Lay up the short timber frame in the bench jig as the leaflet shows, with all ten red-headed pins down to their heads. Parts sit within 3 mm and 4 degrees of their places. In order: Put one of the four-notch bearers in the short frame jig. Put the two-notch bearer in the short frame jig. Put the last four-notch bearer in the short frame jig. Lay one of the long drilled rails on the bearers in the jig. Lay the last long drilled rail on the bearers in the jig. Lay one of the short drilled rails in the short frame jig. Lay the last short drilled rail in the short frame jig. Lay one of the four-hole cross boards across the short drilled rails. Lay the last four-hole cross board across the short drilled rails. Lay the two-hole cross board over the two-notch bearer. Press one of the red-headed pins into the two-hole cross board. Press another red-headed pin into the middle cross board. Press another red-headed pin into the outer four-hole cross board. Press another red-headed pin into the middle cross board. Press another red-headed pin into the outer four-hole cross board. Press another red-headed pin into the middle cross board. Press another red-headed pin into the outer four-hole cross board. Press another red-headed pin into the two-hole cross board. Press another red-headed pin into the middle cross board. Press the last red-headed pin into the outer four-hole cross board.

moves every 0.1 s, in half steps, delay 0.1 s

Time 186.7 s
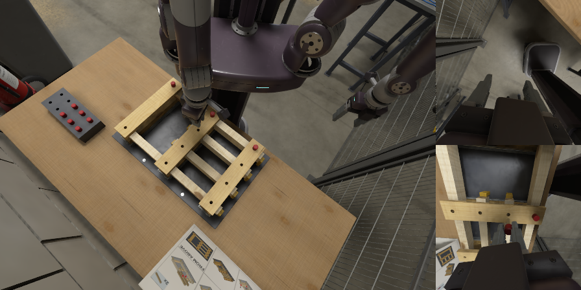C569 R494652329500600500541500591017e490527347 L629657337500600500403501526069e610534350

hold
hold
hold
R494500502
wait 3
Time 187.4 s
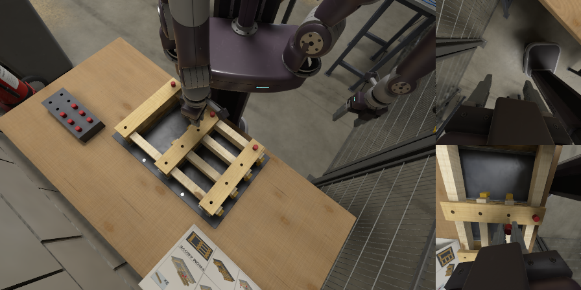C569 R494652329500600500541500591017e490527347 L629657337500600500403500526069e610534350

R498514500
R498530502e505524474
R498534502
R498530500
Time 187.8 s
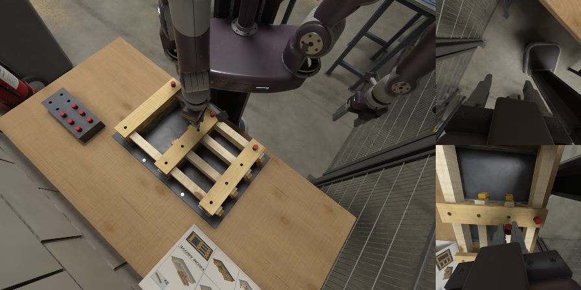C569 R494657329500600501541499591017e491531342 L629658337500600500403501526069e609535351

R498530500
R500532502
R498534502
R498532500
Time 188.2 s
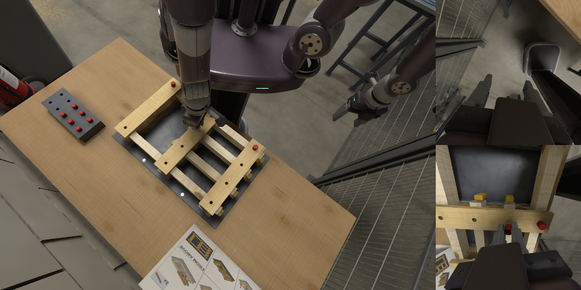C569 R494664329500600501541500591017e492537335 L629657337500600500403501526069e609534351

R498526502
R498520502
hold
hold
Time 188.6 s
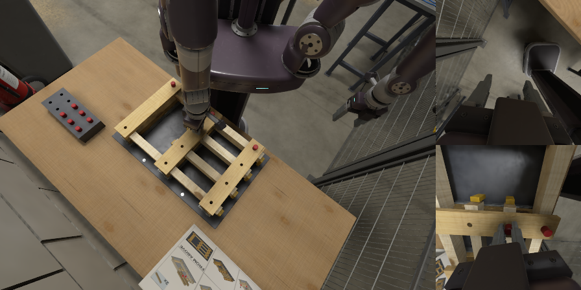C569 R494668329500600500541500591017e493541331 L629657337500600500403501526069e609534351

R498500502500500500515
R498498502
R498486502
R496470502500498500500
R482464504500494500500
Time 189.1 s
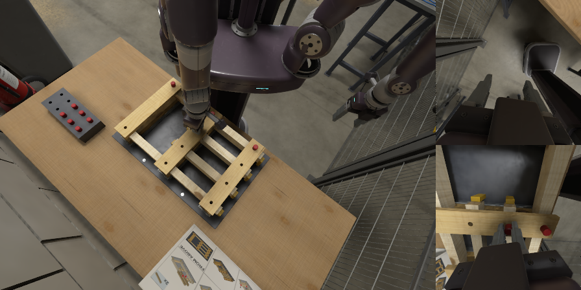C569 R494665329500600500541500591017e493538333 L629658337500600500403500526069e609535351

R460466507500490500500
R428476510500480500500e439482541 Le502500500
R402488512500472500500
R390494512502468500500
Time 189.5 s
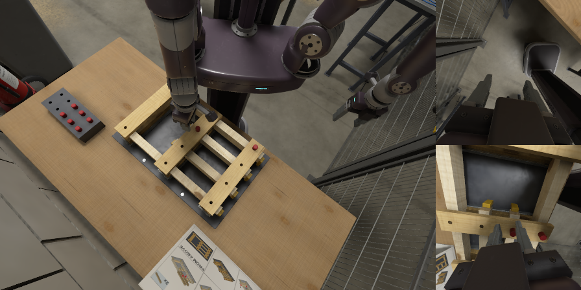C569 R481661331500600500528500596032e481534339 L629658337500600500403500526069e609534351

R386494510502468500500
R384494509500468502500
R384494511500466502500
R382492513500466504500
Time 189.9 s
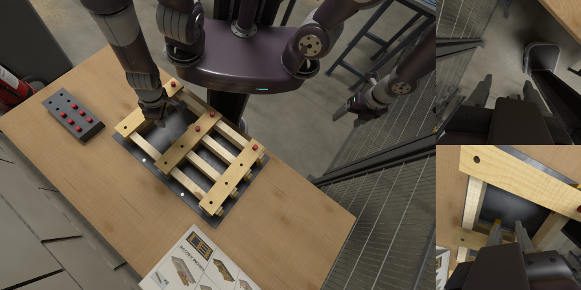C569 R461661333502600500508500600032e465534338 L629657337500600500403500526069e609534351

R382492513500466504500e433500535
R386492516502468502500
R374490507500464500500
R376492511498466500500
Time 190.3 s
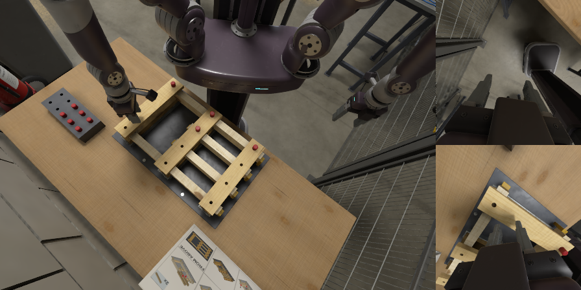C569 R438661336502600501484500599032e448535344 L629657337500600500403500526069e610534350

R384500519500466504500
R384502517500466504500
R384502515502466504500
R384502515502468502500
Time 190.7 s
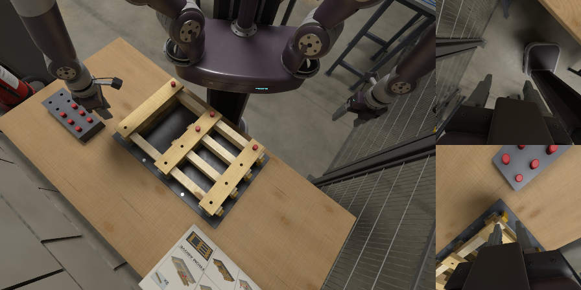C569 R411661339502600500458501591032e434540352 L629657337500600500403500526069e610534350

R384500515500468502500
R384500515500466502500
R386502514500466504500
R388510514500468504500
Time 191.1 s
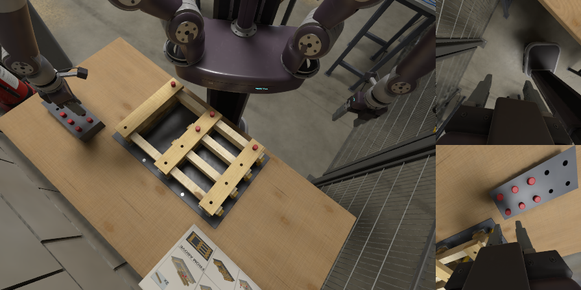C569 R387662342502600500437501578032e424548356 L629657337500600500403501526069e610534350

R392522514500470502500
R408546512500474502500
R430568510500480504500
R460576507500488504500
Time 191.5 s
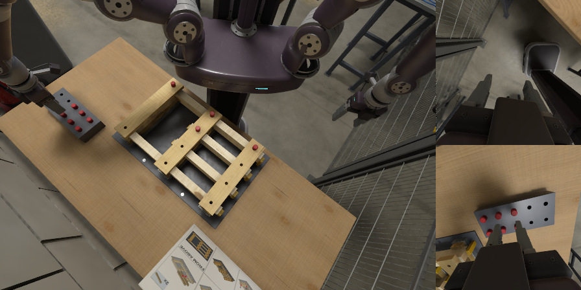C569 R369669344502600500425502566032e416558358 L629657337500600500403501526069e610534350

R484566502
R498548500
R502528500
R502512500
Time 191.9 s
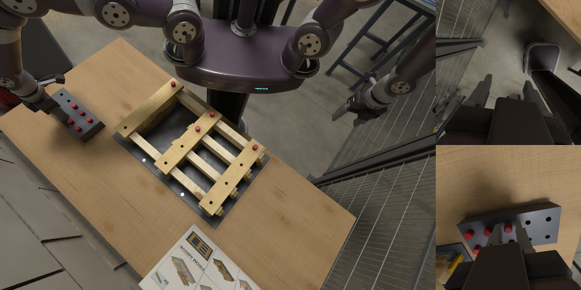C569 R366681345501600500423501563032e410571357 L629657337501600500403501526069e610534350

hold
hold
R500498500500500500469
hold
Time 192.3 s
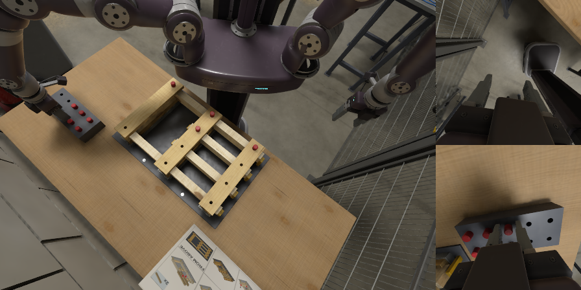C569 R366682345501600500423500563032e409572357 L629657337501600500403501526069e610534350

R502500500
hold
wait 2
R502484500 Le512496492
R502464500
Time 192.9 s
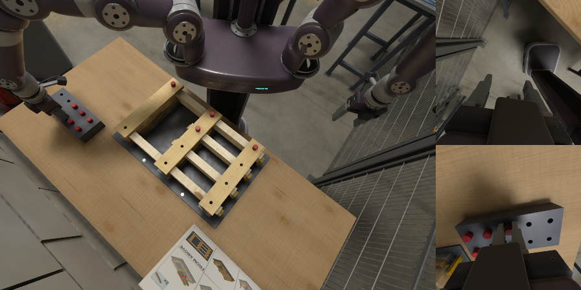C569 R366682344501600500423500563017e409572357 L629657337501600500403501526069e610534350

R502432500
R508410500
R526400495
R548408489
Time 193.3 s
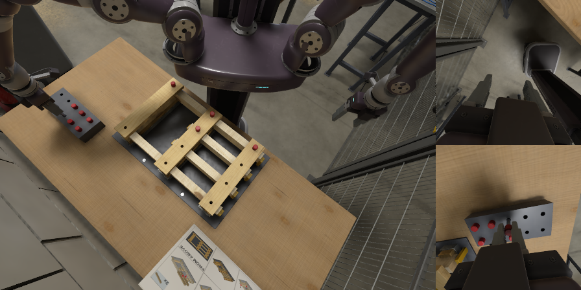C569 R366670344500600500423500563017e412562358 L629657337501600500403501526069e611534349

R574430480
R593456474
R603478470
R607488470
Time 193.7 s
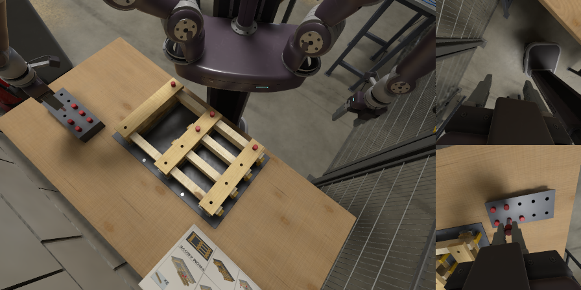C569 R380656341500600500423500564017e424546357 L629657337501600500403501526069e611534349

R607494470
R607494472
R607494472
R609494472
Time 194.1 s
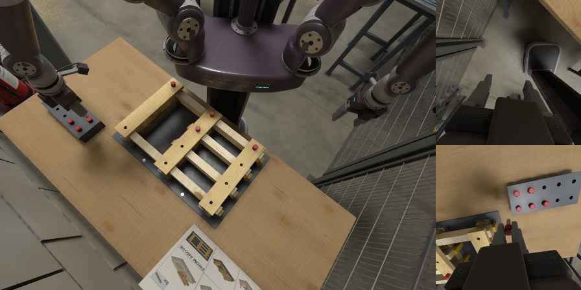C569 R402654334500600501423499563017e435538352 L629657337501600500403501526069e611534349

R609494470
R607494470
R607494470
R607494472
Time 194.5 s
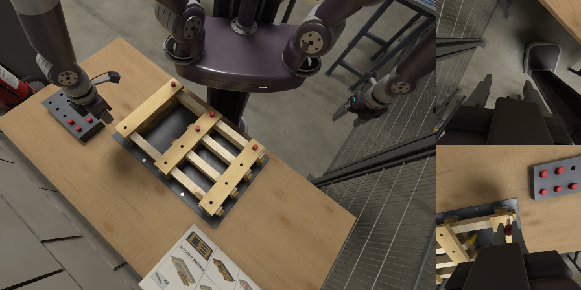C569 R427653327499600501423499563017e450532346 L629657337501600500403501526069e611534349

R607496472
R605496472
R605494470
R607494472
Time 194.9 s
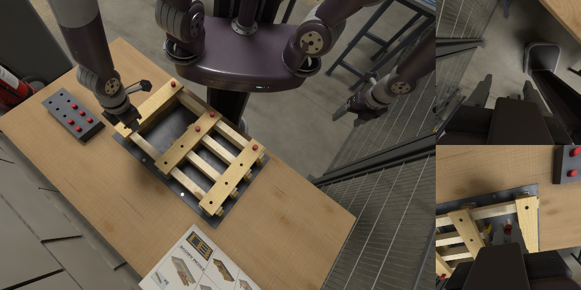C569 R449652321499600501423499563017e463529342 L629657337501600500403501526069e611534349

R607494472
R607496470
R607494470
R607494470
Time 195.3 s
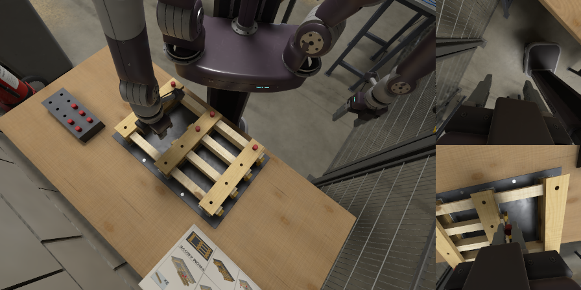C569 R468651315499600501423498563017e474529339 L629657337501600500403501526069e611534349

R607494472
R605494470
R605494470
R605496470
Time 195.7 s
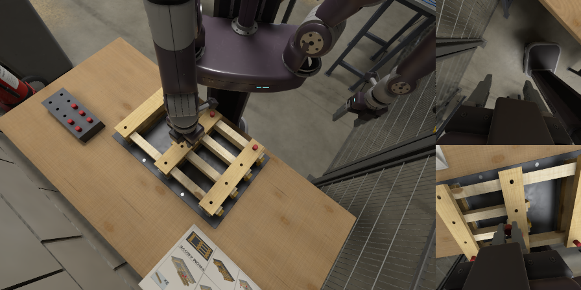C569 R490650309498600501423498563017e487529337 L629658337501600500403501526069e611534349

R607496472
R607494472
R603496472
R595498474
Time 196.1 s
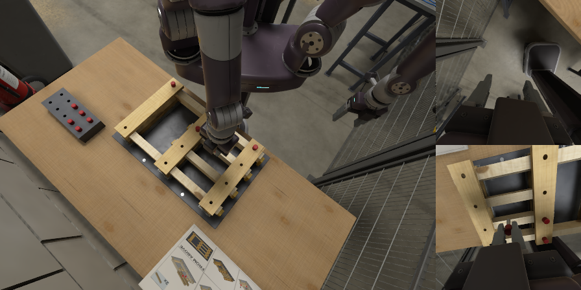C569 R512650302498600501423498563017e499532335 L629658337501600500403501526069e611534349

R582502476
R564506481
R540510489
R522510496
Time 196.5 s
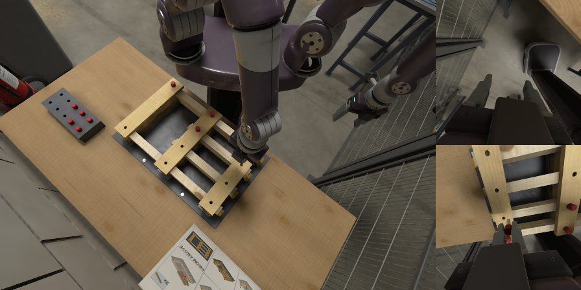C569 R529651297499600501423498563017e509537333 L629658337500600500403501526069e611534349

hold
hold
hold
hold
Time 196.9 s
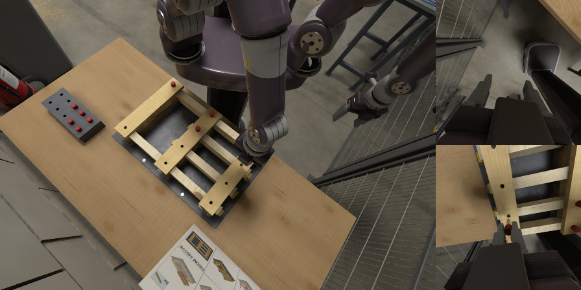C569 R532652297499600500423499563017e510538332 L629658337500600500403501526069e611534349

hold
R498514502
R498530504
R498534504
R498530502
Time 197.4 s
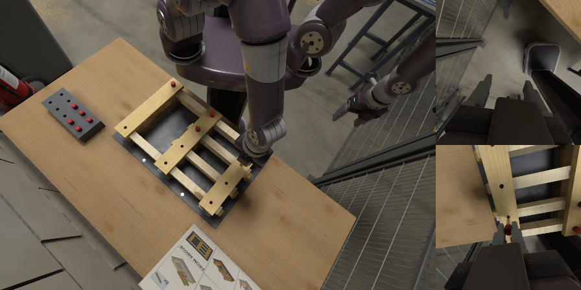C569 R532656297499600501423499563017e512541330 L629658337500600500403500526069e611534349

R498530502
R498532502
R498532502
R498532502
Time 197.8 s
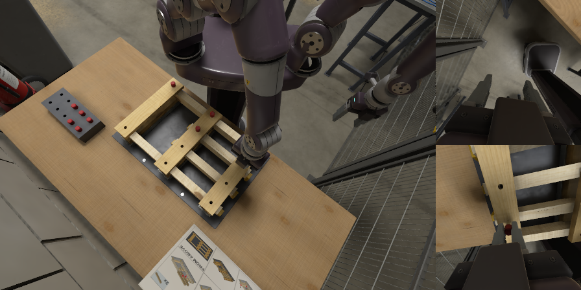C569 R532662297499600501423499563017e514545327 L629658337500600500403500526069e611534349

R498526502
R498518502
R498510502
hold
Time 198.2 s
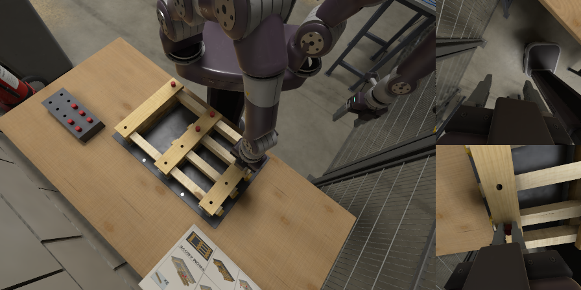C569 R532668297499600501423499563017e515549325 L629658337500600500403500526069e611534349

hold
R498500502500500500515
hold
hold
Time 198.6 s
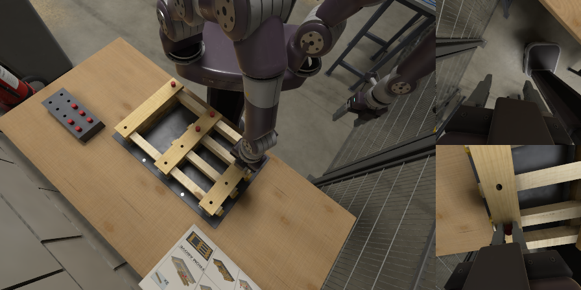C569 R532669297499600500423499563032e515549324 L629658337500600500403500526069e611534349

hold
R498488502
R498474502
R488466506
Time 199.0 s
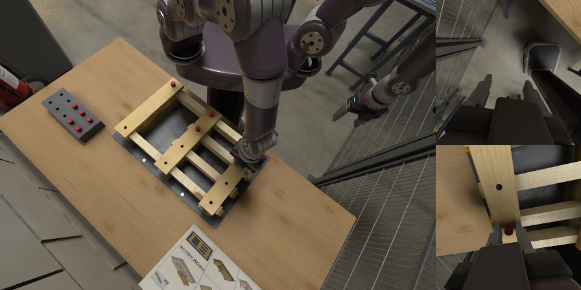C569 R532668297499600500423499563032e515549325 L629658337500600500403500526069e611534349

R472464511
R446472519
R417482532
R397492538
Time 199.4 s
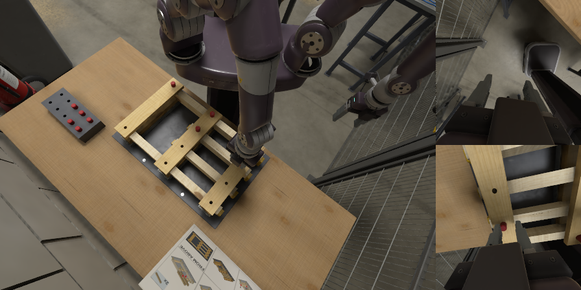C569 R525661300500600500423500563032e507541329 L629658337500600500403500526069e611534349

R391496540
R389500542
R389500542
R391500540
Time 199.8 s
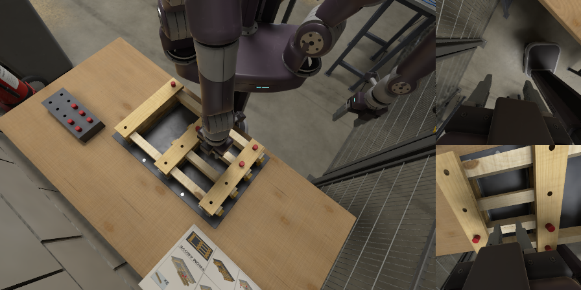C569 R505660307500600500423500563032e497537330 L629658337500600500403500526069e611534349

R389500540
R389502542
R389500542
R389500542e421500528 Le502500500
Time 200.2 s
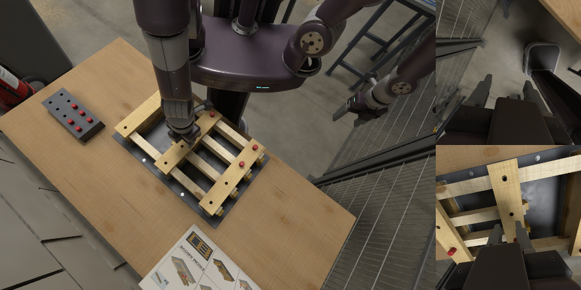C569 R483660315501600500423500563032e482535331 L629658337500600500403500526069e611534349

R389500540
R389502540
R389500542
R387502542
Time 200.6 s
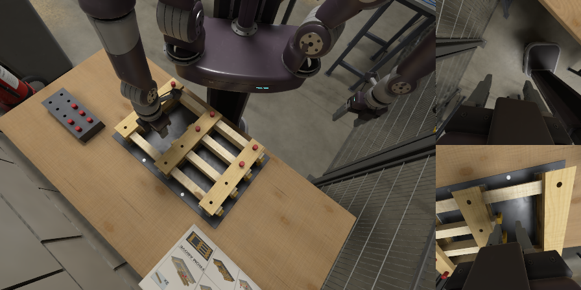C569 R460661323501600500423501563032e465535337 L629657337500600500403500526069e611534349

R387502542
R387500540
R389500542
R389500542
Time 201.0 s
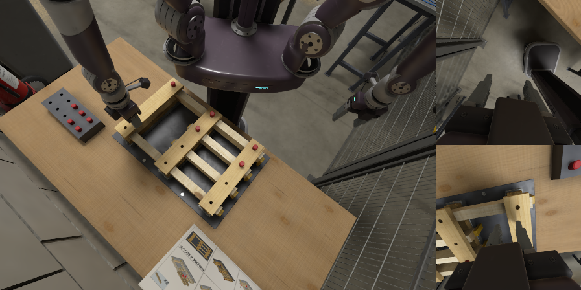C569 R437661331502600500423502563032e449536345 L629657337500600500403500526069e611534349

R387500540
R387500540
R389502540
R389502540
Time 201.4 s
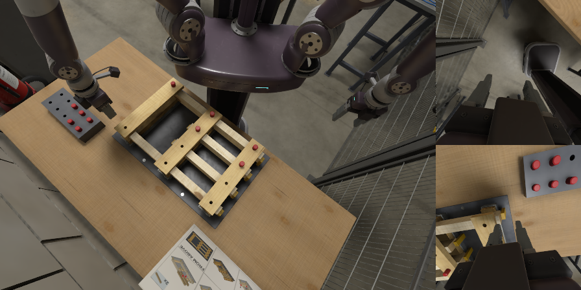C569 R415661339502600499423502563032e437539353 L629657337500600500403500526069e611534349

R389500540
R389504540
R391512540
R401532536
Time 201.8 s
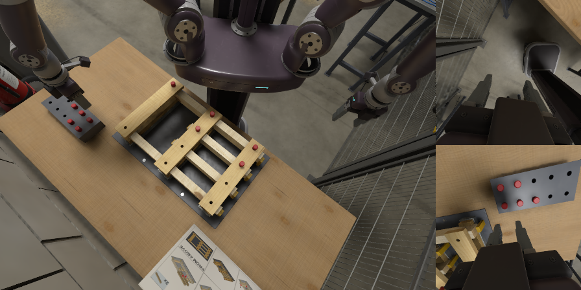C569 R389662349502600500423502563032e423548361 L629657337500600500403500526069e611534349

R419558530
R444572519
R472572511
R492558502
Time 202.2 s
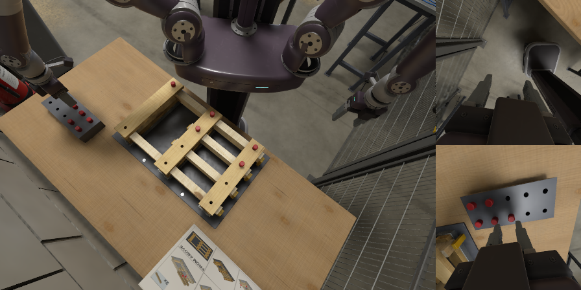C569 R375673354502600500423502563032e415559363 L629657337500600500403501526069e611534349

R500540500
R500522500
hold
hold
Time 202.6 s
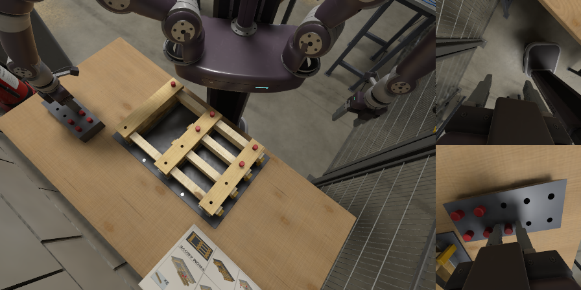C569 R374682354501600500423501563032e411566363 L629657337501600500403501526069e611534349

hold
R502498500500500500469
R502500500
hold
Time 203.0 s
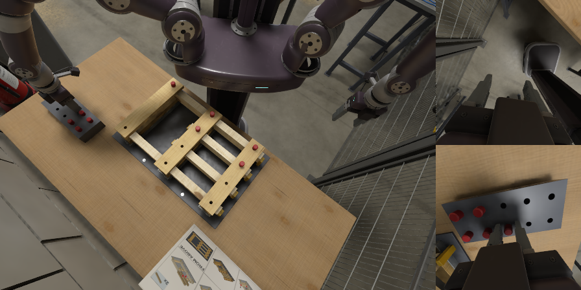C569 R374682354501600500423501563017e411567363 L629657337501600500403501526069e611534349

hold
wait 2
R500484500
R500464500
R502434500
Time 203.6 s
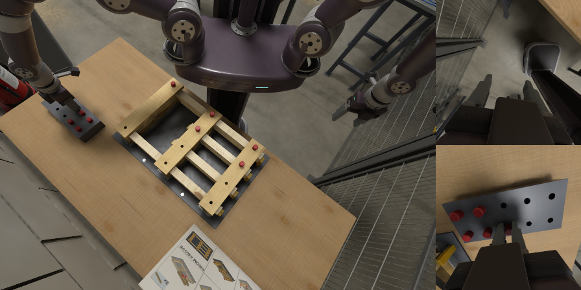C569 R374680354501600500423501563017e412564363 L629657337501600500403501526069e611534349

R508410498
R524400491
R546408483
R571432474
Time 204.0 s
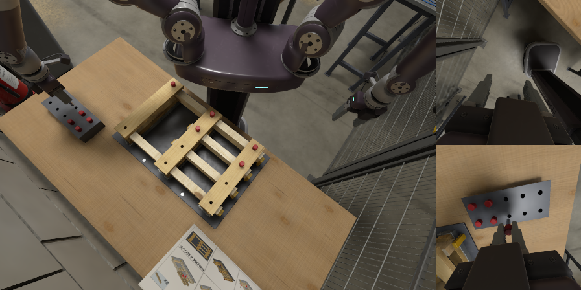C569 R377663353500600500423500563017e422549363 L629657337501600500403501526069e611534349

R589456466
R599476462
R603488460
R603492462
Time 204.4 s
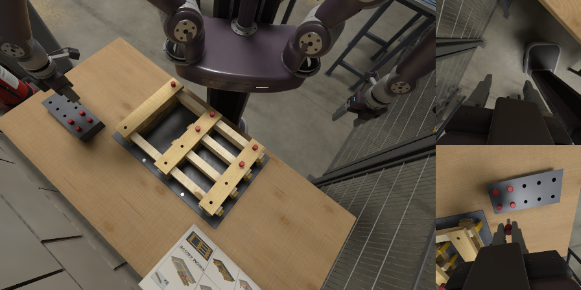C569 R395654346500600501423500563017e434539359 L629657337501600500403501526069e611534349

R603492462
R605492462
R605492460
R603494460
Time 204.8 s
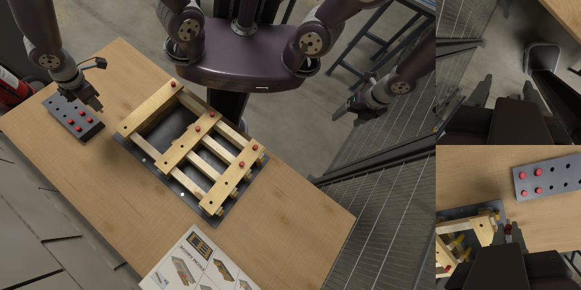C569 R414653339500600501423499563017e443534355 L629657337501600500403501526069e611534349

R603494460
R603494462
R603492462
R603492462
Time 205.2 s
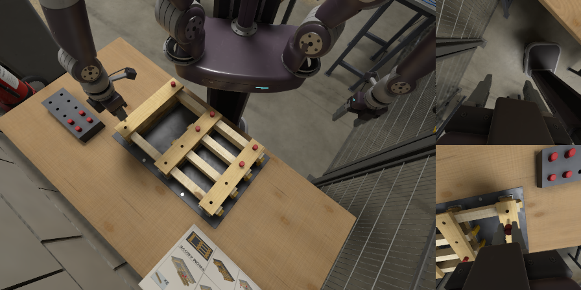C569 R437652329499600501423499563017e458530349 L629657337501600500403501526069e611534349

R603494462
R603494462
R603494462
R599494462
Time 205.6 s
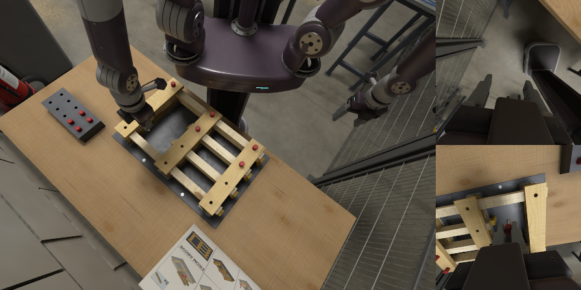C569 R459650321499600501423498563017e471528346 L629657337501600500403501526069e611534349

R593496464
R579502470
R564506477
R540510485
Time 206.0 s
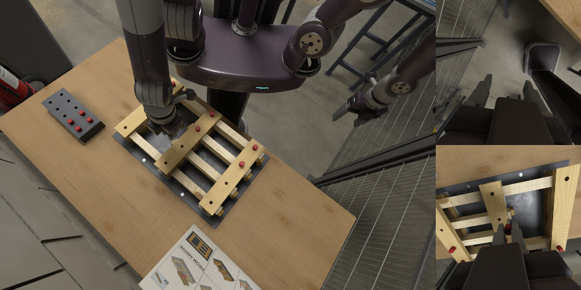C569 R475650315499600501423498563017e478529343 L629658337501600500403501526069e611534349

R522510494
R508508500
hold
hold
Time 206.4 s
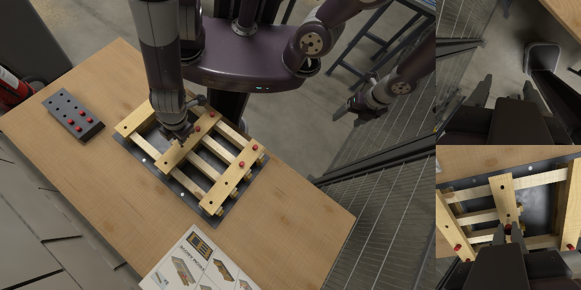C569 R481652313500600501423499563017e481530340 L629658337500600500403501526069e611534349

hold
hold
R498514500
R498530500
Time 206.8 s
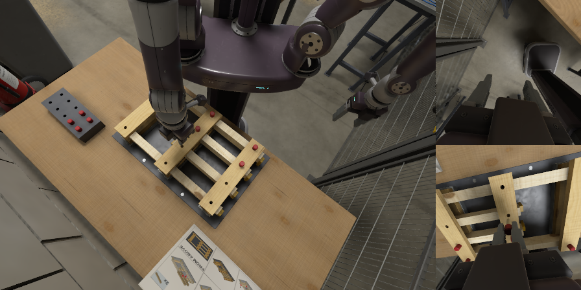C569 R481653312500600501423500563017e481531339 L629657337500600500403501526069e611534349

R500534500
R500530502
R498530502
R498532502
